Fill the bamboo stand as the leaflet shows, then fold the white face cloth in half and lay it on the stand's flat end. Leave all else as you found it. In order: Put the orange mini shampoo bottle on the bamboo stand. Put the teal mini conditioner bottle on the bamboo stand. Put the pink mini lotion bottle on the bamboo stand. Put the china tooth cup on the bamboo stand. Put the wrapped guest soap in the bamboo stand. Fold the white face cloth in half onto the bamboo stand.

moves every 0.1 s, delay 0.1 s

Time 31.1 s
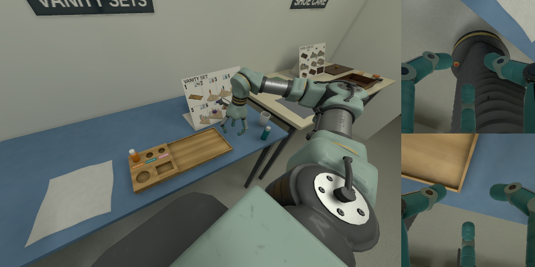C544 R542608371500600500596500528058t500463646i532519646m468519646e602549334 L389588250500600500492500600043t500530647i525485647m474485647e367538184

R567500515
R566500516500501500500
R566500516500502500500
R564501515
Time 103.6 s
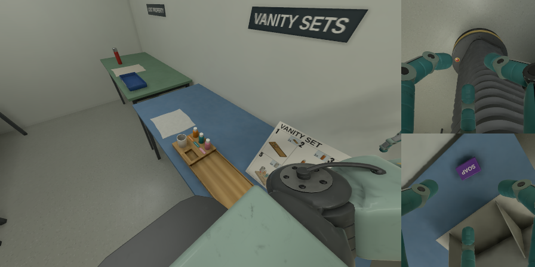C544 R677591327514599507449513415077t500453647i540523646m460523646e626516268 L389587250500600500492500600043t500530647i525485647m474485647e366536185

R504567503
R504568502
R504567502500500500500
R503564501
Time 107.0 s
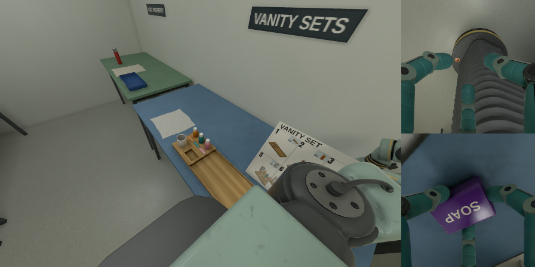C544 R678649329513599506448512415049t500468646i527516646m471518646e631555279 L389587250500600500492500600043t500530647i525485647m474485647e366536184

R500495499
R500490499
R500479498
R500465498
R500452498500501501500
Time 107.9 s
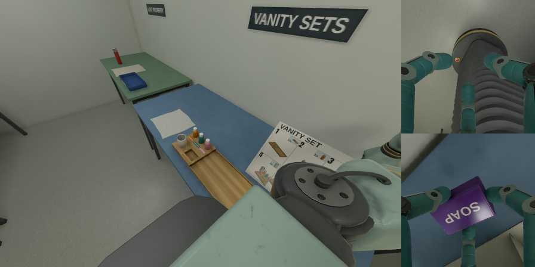C544 R678629329512599506448511416048t500468646i526516646m471518646e631541275 L389587250500600500492500600043t500530647i525485647m474485647e366536184

R498433497
R498433497
R496433497
R496433496
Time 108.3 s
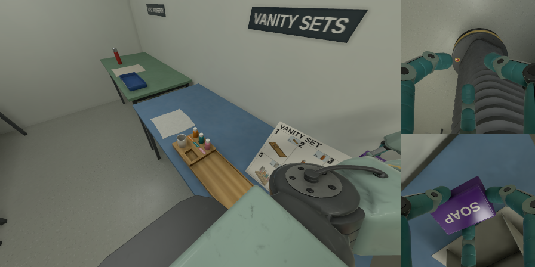C544 R678607328512599506448511416048t500468646i526516646m471518646e629527272 L389587250500600500492500600043t500530647i525485647m474485647e366536184

R495433495
R496436495
R496440495
R496450496e490478499
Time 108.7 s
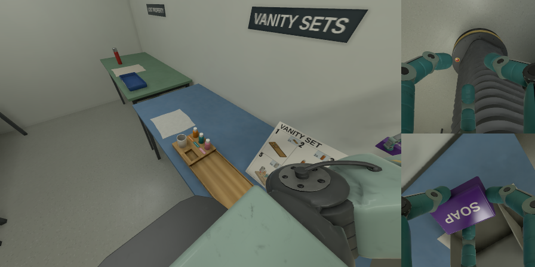C544 R677585327512599506448511416048t500469646i526516646m471518646e625514271 L389587250500600500492500600043t500530647i525485647m474485647e366536185

R497463497e492485499
R498477498
hold
hold
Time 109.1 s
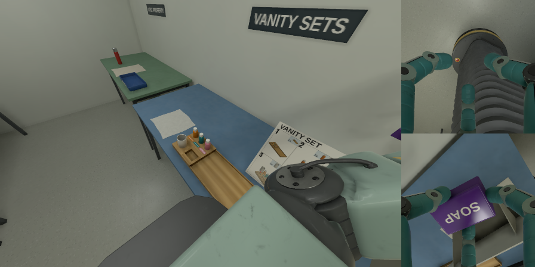C544 R676572327512599506448511416048t500469646i526516646m471518646e622508271 L389587250500600500492500600043t500530647i525485647m474485647e366536185

hold
R500498498
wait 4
R500498498
hold
hold
B501501499
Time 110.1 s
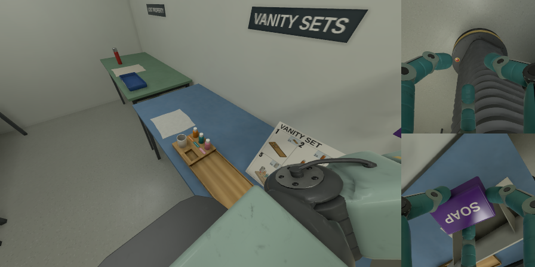C544 R676571326512599506448511416048t500469646i526516646m471518646e621507271 L389587250500600500492500600043t500530647i525485647m474485647e366536184

B503504495
R499498498 B506508490
B510512485
B513516480
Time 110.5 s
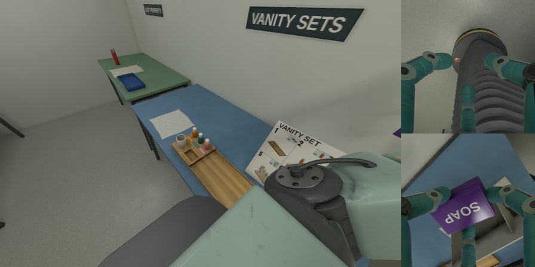C544 R675571326512599505448511416048t500469646i526516646m471518646e621507272 L388586250499600500492500600043t500530647i525485647m474485647e366536184

B517520475
B520523469
B523527464
B526531460
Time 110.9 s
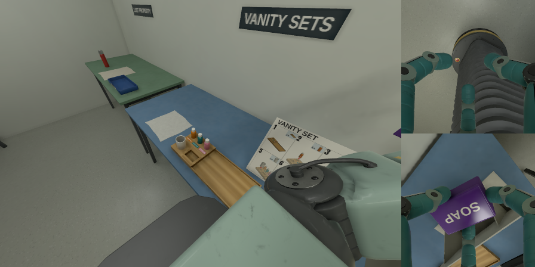C544 R675570326512599506448511416048t500469646i526516646m471518646e622507273 L389587250500600500492500600043t500530647i525485647m474485647e368536182

B530534456
B533537451
B535540447
B538543444
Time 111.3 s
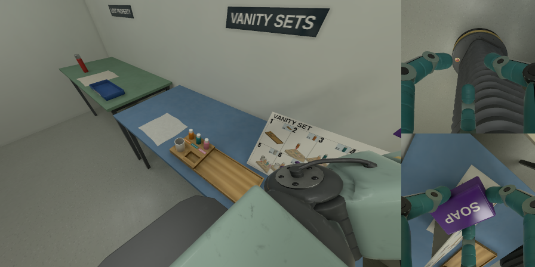C544 R675571326512599506448511416048t500469646i526516646m471518646e623507273 L389587250500600500492500600043t500530647i525485647m474485647e369536182

B541545441
B543547437
B544549434
B546551432
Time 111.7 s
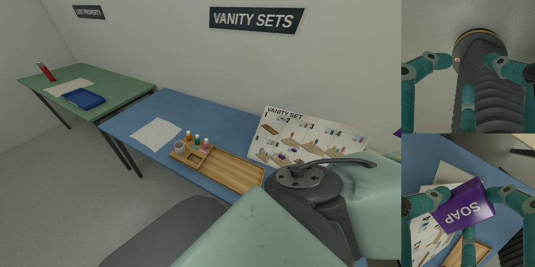C544 R676571326512599506448511416048t500469646i526516646m471518646e623507274 L389587250500600500492500600043t500530647i525485647m474485647e370536182

B548553430
B549554428
B550555426
B551555425
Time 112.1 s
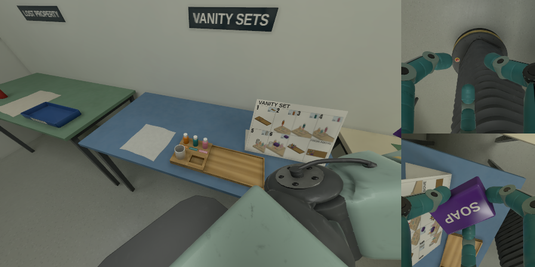C544 R676571326512599506448511416048t500469646i526516646m471518646e624507275 L389587250500600500492500600043t500530647i525485647m474485647e371536182

B552556425
B552556425
B552556425
B551556425
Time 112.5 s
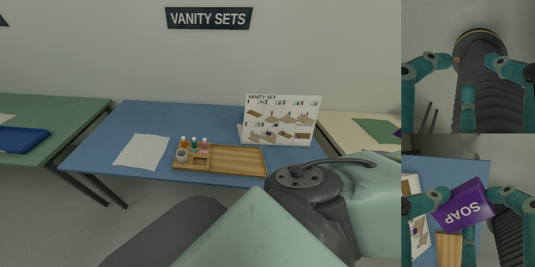C544 R676570326512599506448511416048t500469646i526516646m471518646e624507275 L389587250500600500492500600043t500530647i525485647m474485647e371536181

B551555426
Ri485492494m518489493 B550554427
B549553429
B547552430
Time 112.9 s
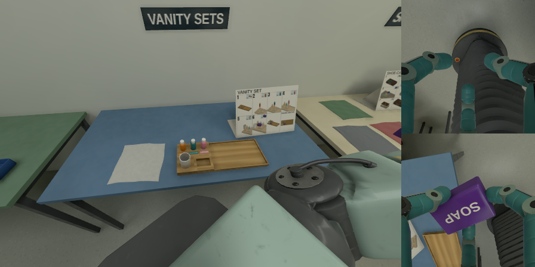C544 R676570326512599506448511416048t500469646i526516646m471518646e624507275 L389587250500600500492500600043t500530647i525485647m474485647e371536182

B545550433
B543548436
B542546439
B540544442
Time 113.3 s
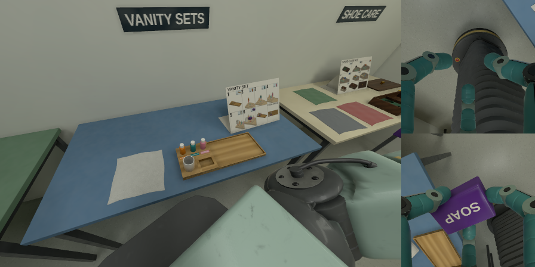C544 R676570326512599506448511416048t500469646i526516646m472518646e624507274 L389587250500600500492500600043t500530647i525485647m474485647e371536182

B537541445
B533538449
B531535454
B528532458
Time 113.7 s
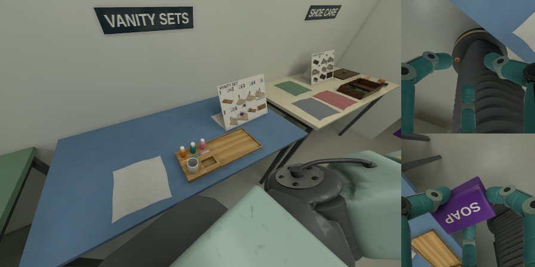C544 R676570326512599506448511416048t500469646i526516646m472518646e624507273 L389587250500600500492500600043t500530647i525485647m474485647e370536182

B525529462
B521525467
B518522473
B515518477
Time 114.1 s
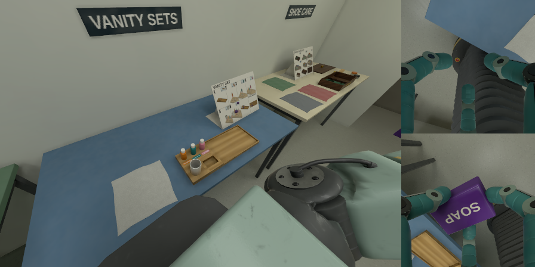C544 R676570326512599506448511416048t500469646i526516646m472518646e623507272 L389587250500600500492500600043t500530647i525485647m474485647e369536183

B511514482
Rm517487493 B508509488
B505505493
hold
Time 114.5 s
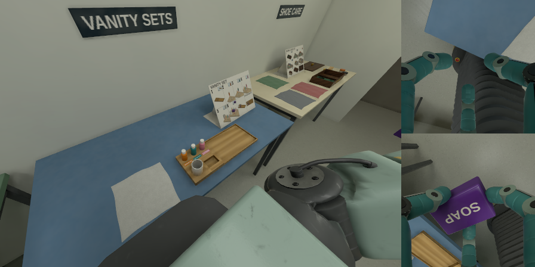C544 R676570326512599506448511416048t500469646i526516646m471518646e623507271 L389587250500600500492500600043t500530647i525485647m474485647e368536184

hold
hold
hold
hold
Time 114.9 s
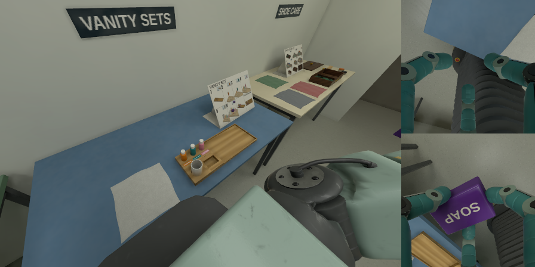C544 R676571326512599506448511416048t500469646i526516646m471518646e621507271 L389587250500600500492500600043t500530647i525485647m474485647e366536184

R496503499500498500500
R493511500500496500500
R486525501500493500500
R480538502500489500500
